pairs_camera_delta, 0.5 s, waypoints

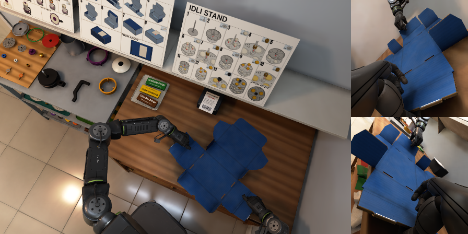R 346 420 1217, -9 22 97, -51 -85 14, 25, tips 13 13 90, 13 66 91, 5 36 62, -9 34 56, -18 33 50. L 39 154 1322, 15 44 89, -86 -38 33, 27, tips 13 -12 91, 13 -66 92, 5 -36 62, -8 -34 56, -18 -32 50. Base. Camera 2122, 0 -36 -93

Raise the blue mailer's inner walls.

R: position x=-40 y=-55 z=-43 rotation rx=-0.4 ry=+0.3 rz=-0.2 grip=-1 thumb thumb_x=+0 thumb_y=+0 thumb_z=+0 index index_x=-1 index_y=+0 index_z=+0 middle middle_x=+0 middle_y=+1 middle_z=-1 ring ring_x=+0 ring_y=+0 ring_z=+0 little little_x=+1 little_y=+0 little_z=-1 | L: position x=+40 y=+15 z=-65 rotation rx=+0.2 ry=-0.2 rz=+0.2 grip=-1 thumb thumb_x=+1 thumb_y=-2 thumb_z=-1 index index_x=+0 index_y=+0 index_z=+0 middle middle_x=+0 middle_y=+0 middle_z=+0 ring ring_x=+0 ring_y=+0 ring_z=+0 little little_x=+0 little_y=+0 little_z=+0 | base forward=+0 left=+1 turn_left=-0.1
